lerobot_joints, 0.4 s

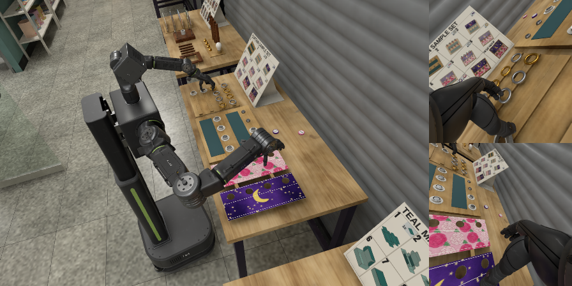R joints 114 88 -103 100 107 -66 -24, 469 -421 197, 0 0 -100, 82 57 0, 81, tips 13 -10 103, 18 89 104, 3 89 105, -11 90 102, -24 88 86. L joints 83 80 -100 100 91 -36 -7, 510 386 40, 2 -1 -100, -91 41 -3, 54, tips 13 -6 104, 20 -72 106, 5 -73 106, -8 -34 56, -18 -32 50. Torso joints 685. Base. Camera 46 -1091 1065, 21 69 -70, 91 -40 -13
{"right_j1.pos": 113.8, "right_j2.pos": 88.0, "right_j3.pos": -102.9, "right_j4.pos": 99.6, "right_j5.pos": 107.4, "right_j6.pos": -66.4, "right_j7.pos": -24.4, "right_grip.pos": 100, "right_thumb_x.pos": 12.6, "right_thumb_y.pos": -10.3, "right_thumb_z.pos": 103.3, "right_index_x.pos": 17.7, "right_index_y.pos": 89.0, "right_index_z.pos": 104.3, "right_middle_x.pos": 3.3, "right_middle_y.pos": 89.5, "right_middle_z.pos": 105.3, "right_ring_x.pos": -10.5, "right_ring_y.pos": 89.9, "right_ring_z.pos": 102.2, "right_little_x.pos": -23.7, "right_little_y.pos": 87.8, "right_little_z.pos": 85.8, "left_j1.pos": 83.5, "left_j2.pos": 80.4, "left_j3.pos": -99.9, "left_j4.pos": 99.7, "left_j5.pos": 91.0, "left_j6.pos": -35.8, "left_j7.pos": -7.4, "left_grip.pos": 67, "left_thumb_x.pos": 12.7, "left_thumb_y.pos": -5.8, "left_thumb_z.pos": 104.4, "left_index_x.pos": 19.9, "left_index_y.pos": -72.5, "left_index_z.pos": 105.5, "left_middle_x.pos": 5.2, "left_middle_y.pos": -72.8, "left_middle_z.pos": 105.5, "left_ring_x.pos": -8.1, "left_ring_y.pos": -33.9, "left_ring_z.pos": 55.7, "left_little_x.pos": -17.9, "left_little_y.pos": -32.4, "left_little_z.pos": 50.3, "t1.pos": 685.0, "forward.pos": 0.0, "left.pos": 0.0, "turn_left.pos": 0.0}

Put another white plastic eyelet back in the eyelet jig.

{"right_j1.pos": 113.8, "right_j2.pos": 87.9, "right_j3.pos": -102.9, "right_j4.pos": 99.5, "right_j5.pos": 107.4, "right_j6.pos": -66.4, "right_j7.pos": -24.5, "right_grip.pos": 100, "right_thumb_x.pos": 12.5, "right_thumb_y.pos": -10.3, "right_thumb_z.pos": 103.3, "right_index_x.pos": 17.8, "right_index_y.pos": 89.0, "right_index_z.pos": 104.3, "right_middle_x.pos": 3.3, "right_middle_y.pos": 89.5, "right_middle_z.pos": 105.3, "right_ring_x.pos": -10.6, "right_ring_y.pos": 89.9, "right_ring_z.pos": 102.2, "right_little_x.pos": -23.7, "right_little_y.pos": 87.8, "right_little_z.pos": 85.8, "left_j1.pos": 79.6, "left_j2.pos": 82.9, "left_j3.pos": -99.0, "left_j4.pos": 92.4, "left_j5.pos": 102.6, "left_j6.pos": -34.0, "left_j7.pos": -22.7, "left_grip.pos": 68, "left_thumb_x.pos": 12.7, "left_thumb_y.pos": -5.5, "left_thumb_z.pos": 104.4, "left_index_x.pos": 19.8, "left_index_y.pos": -72.6, "left_index_z.pos": 105.5, "left_middle_x.pos": 5.1, "left_middle_y.pos": -73.3, "left_middle_z.pos": 105.6, "left_ring_x.pos": -8.8, "left_ring_y.pos": -34.0, "left_ring_z.pos": 55.3, "left_little_x.pos": -17.7, "left_little_y.pos": -32.3, "left_little_z.pos": 50.3, "t1.pos": 685.0, "forward.pos": 0.0, "left.pos": 0.0, "turn_left.pos": 0.0}
